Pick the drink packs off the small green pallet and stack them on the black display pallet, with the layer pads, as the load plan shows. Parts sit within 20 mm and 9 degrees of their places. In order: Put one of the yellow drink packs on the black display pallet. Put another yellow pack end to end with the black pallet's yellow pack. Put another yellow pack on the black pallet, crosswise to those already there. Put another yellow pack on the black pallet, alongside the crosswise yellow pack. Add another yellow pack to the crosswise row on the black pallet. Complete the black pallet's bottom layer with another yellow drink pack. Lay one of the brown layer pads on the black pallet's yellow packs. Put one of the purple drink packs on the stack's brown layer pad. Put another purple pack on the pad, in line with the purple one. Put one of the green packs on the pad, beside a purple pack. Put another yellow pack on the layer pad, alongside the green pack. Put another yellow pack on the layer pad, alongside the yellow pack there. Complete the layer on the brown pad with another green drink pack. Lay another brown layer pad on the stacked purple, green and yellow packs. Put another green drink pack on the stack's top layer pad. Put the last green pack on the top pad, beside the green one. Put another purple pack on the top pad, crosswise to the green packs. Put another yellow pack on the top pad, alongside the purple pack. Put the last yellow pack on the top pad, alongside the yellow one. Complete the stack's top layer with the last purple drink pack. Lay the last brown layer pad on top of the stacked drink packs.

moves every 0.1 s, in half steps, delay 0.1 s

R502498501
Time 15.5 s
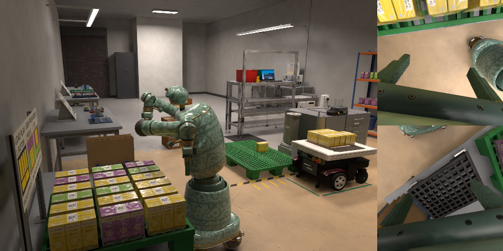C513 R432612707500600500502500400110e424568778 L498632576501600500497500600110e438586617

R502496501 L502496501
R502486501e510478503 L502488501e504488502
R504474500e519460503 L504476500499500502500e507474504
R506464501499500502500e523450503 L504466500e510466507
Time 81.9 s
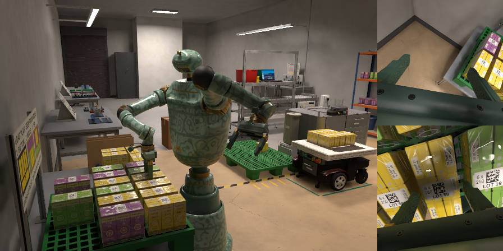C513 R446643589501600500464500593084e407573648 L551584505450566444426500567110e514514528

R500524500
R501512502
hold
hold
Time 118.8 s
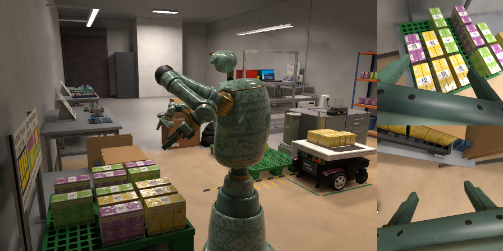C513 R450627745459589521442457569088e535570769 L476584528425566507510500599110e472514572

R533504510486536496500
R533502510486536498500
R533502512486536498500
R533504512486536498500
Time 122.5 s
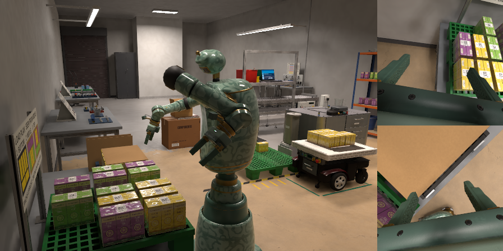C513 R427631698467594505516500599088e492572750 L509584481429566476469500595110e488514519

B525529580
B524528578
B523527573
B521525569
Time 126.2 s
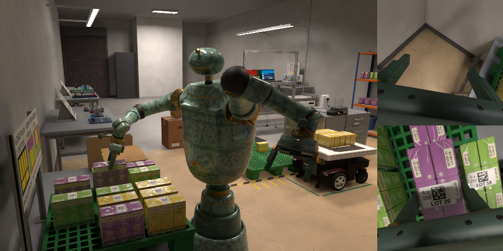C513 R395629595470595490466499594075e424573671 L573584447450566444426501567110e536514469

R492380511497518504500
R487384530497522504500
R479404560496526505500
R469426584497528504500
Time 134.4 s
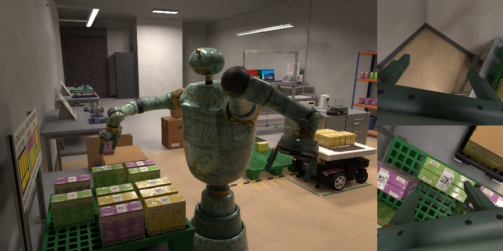C513 R389618609469594516543499590087e422565671 L573584447450566444426501567110e536514469

R543514398498464501500e469488428
R545514397500464500500e469482421
R545512397499466498500e474482413
R546512398499468498500e480484412
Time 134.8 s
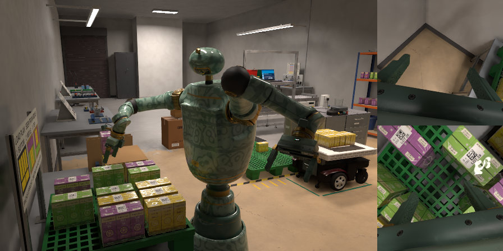C513 R399622587466594507517499599087e415562655 L573584447450566444426501567110e536514469

R546510398498468501500e487490411
R545510397498470501500e494496407
R543510398499472498500e499492404
R542510396499474498500e506494405
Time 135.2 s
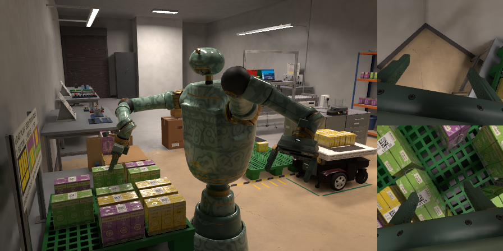C513 R408624565465594499493499600087e412560635 L573584447450566444426501567110e536514469

R541510397499476498500
R541510397497478499500
R541510397498480501500e527498405
R540510395498482501500e535496402
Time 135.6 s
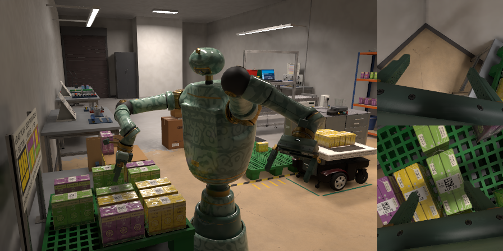C513 R417627542467594492476499597087e414560614 L573584447450566444426501567110e536514469

R539508393497482499500
R536510397499484498500
R533510408
R527508421498496501500
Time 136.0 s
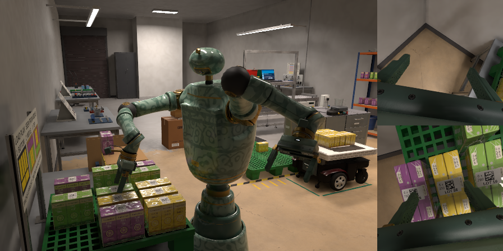C513 R425629520468594489463499593087e423560594 L573584447450566444426501567110e536514469

R520506443
R513502463
R505500481
hold
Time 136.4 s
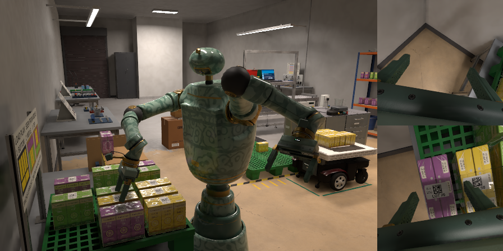C513 R429631507468594488461499592087e432562582 L573584447450566444426500567110e536514469

hold
hold
hold
hold
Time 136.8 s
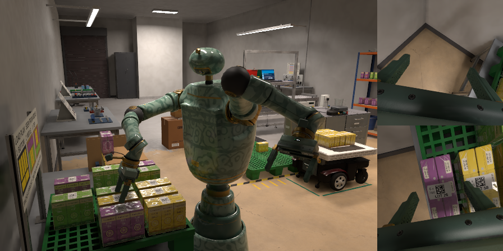C513 R429631506468594487461499592087e433563582 L573584447450566444426500567110e536514469

R499500503
hold
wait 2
R504516500499502498500
R508532498
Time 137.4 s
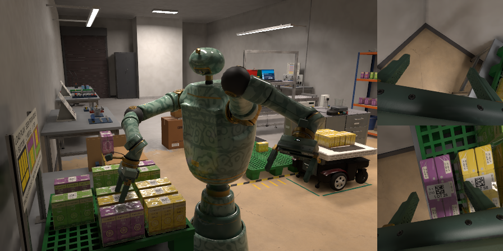C513 R429631506468594487461499592087e433563582 L573584447450566444426500567110e536514469

R507542496
R503546498
R503548501
R503544501e512516493
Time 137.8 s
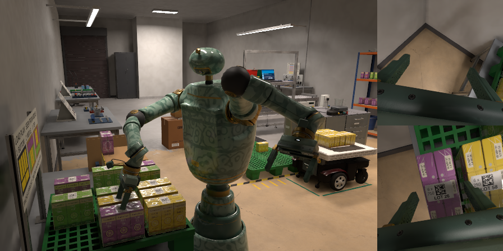C513 R430639505469594487462500593087e435568581 L573584447450566444426500567110e536514469

R500536500e510508494
R500524500
R501512502
R501504502
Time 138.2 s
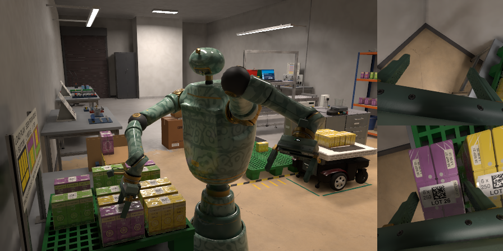C513 R430647505468594487462500593087e438571580 L573584447450566444426500567110e536514469

R500500500500502500500
R500498500500502500476
hold
hold
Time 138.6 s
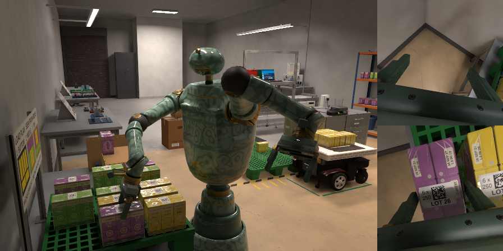C513 R430648505468594488463500593081e438572579 L573584447450566444426500567110e536514469

hold
R500494500
R500474500
R500446500
R499406498
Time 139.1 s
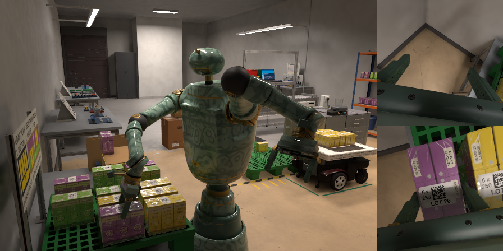C513 R430648506469594488463500593075e438571580 L573584447450566444426500567110e536514469

R504374500
R504364500
R501370502497498502500
R487382514497494502500
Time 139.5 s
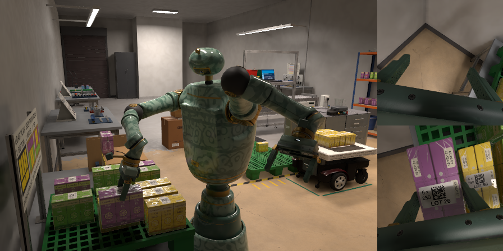C513 R430626506469594488463499593075e433558581 L573584447450566444426500567110e536514469

R474388531498488501500
R456406552498484501500
R445424570497484502500
R437440579499482503500
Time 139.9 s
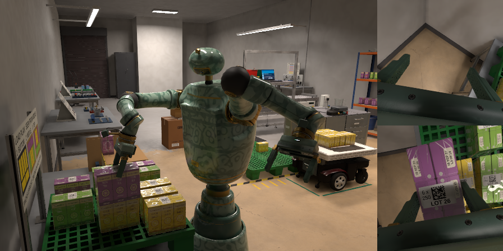C513 R425606512471594485455500590075e425544590 L573584447450566444426500567110e536514469

R434446583499480503500
R433452586498480501500
R434456587498478501500
R438462590499476503500
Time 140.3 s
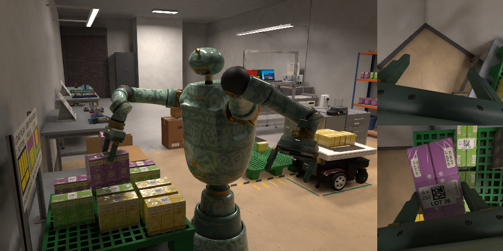C513 R411597529473594481443500582075e415539611 L573584447450566444426500567110e536514469

R442466592497474504500
R448470596498472501500
R451474601498470501500
R457482602499468503500
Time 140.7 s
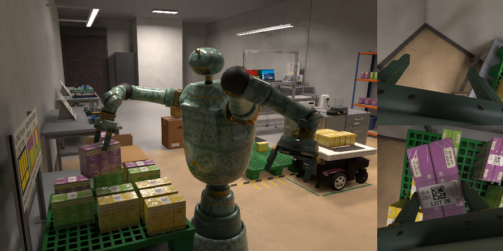C513 R399593549478594476427501569075e412538634 L573584447450566444426500567110e536514469

R460488605499468503500
R468494605498466501500
R473498607498466501500
R475502610499466503500
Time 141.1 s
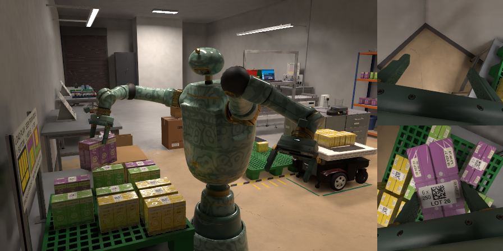C513 R390594571485594471412501548075e415541657 L573584447450566444426500567110e536514469

R478504609499466503500
R481506609498466501500
R484506610498468501500
R486506609499470503500
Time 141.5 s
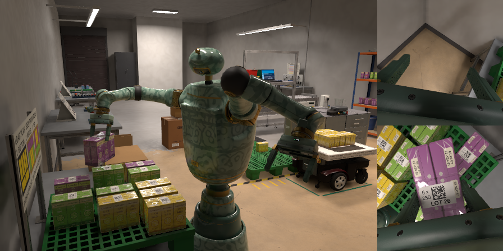C513 R385597594493594467403501523075e423545676 L573584447450566444426501567110e536514469

R488506613501470502500
R492506612500470500500
R496506610498472501500
R497508609498476501500
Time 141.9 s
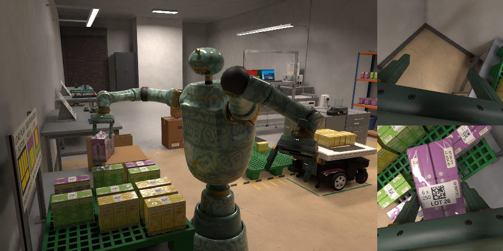C513 R382601618501594467400501499075e432548688 L573584447450566444426501567110e536514469

R497510612500478500500
R494514611500478500500
R490518609500480500500
R485522605500482500500
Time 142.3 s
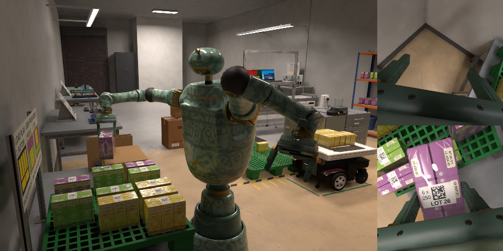C513 R381606642507594467402501481075e440550695 L573584447450566444426501567110e536514469

R482526602498484501500
R480526591500486500500
R482522579501488502500
R487514555501492502500
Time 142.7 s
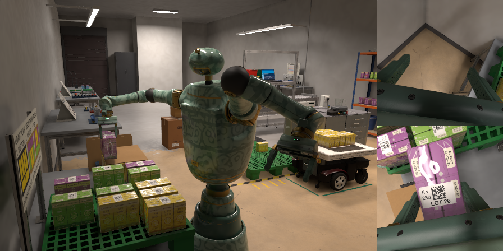C513 R378614664512594468405501468075e441551696 L573584447450566444426501567110e536514469

R492504534500494500500
R497496515
hold
hold
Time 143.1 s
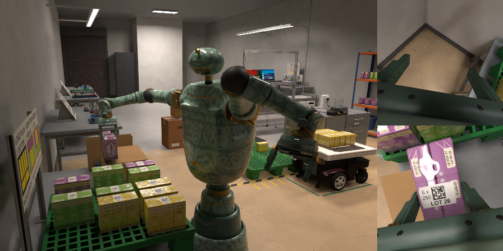C513 R375617673513594469407500463075e439551694 L573584447450566444426501567110e536514469

hold
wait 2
R503488498
R504486495
hold
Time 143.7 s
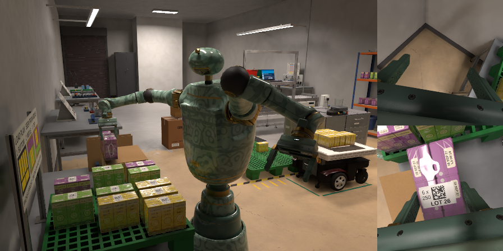C513 R375618672513594469407500463075e439551694 L573584447450566444426501567110e536514469

hold
hold
R499500510
R495512516498500501500
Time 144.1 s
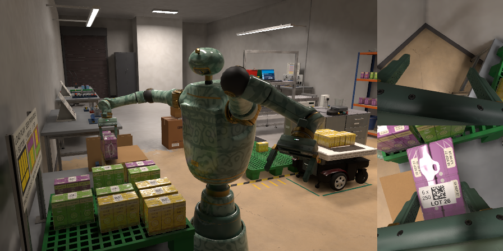C513 R375617672513594469407500463075e439551694 L573584447450566444426501567110e536514469

R496518518
R497516511
R501512506
R503516501500500500510
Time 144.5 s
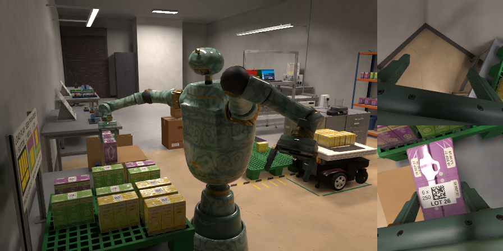C513 R374624675512594468407500463075e437552693 L572584447450566444426501567110e536514469

R503508501500500500506
hold
hold
hold
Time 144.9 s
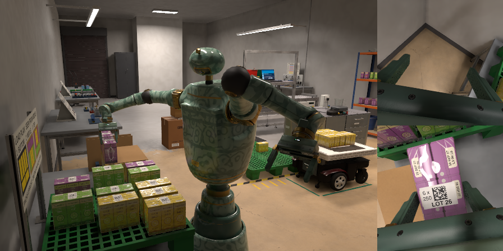C513 R374625675512594468407500463081e436552692 L573584447450566444426500567110e536514469

hold
hold
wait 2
R499500503
hold
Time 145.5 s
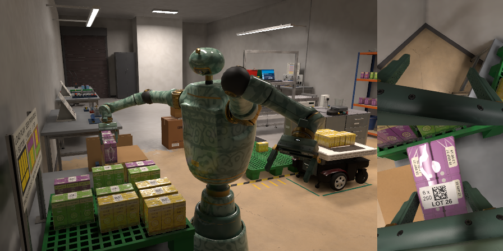C513 R374625675512594468407500463081e436552692 L573584447450566444426501567110e536514469

R500500500
hold
hold
R500474500500506500500
R500448496500510500500
